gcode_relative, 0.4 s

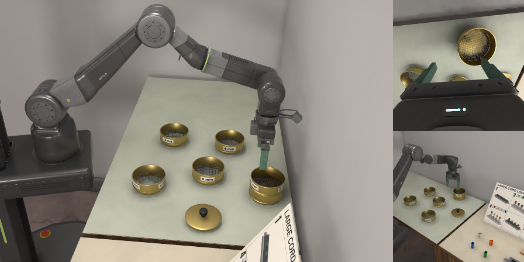R 695 -239 113, 0 0 -100, -29 -96 0, 110. Base. Camera 244 -1250 878, 19 82 -53, 98 -21 3

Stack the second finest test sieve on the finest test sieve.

G91 G1 X-15.4 Y87.8 Z-6.4
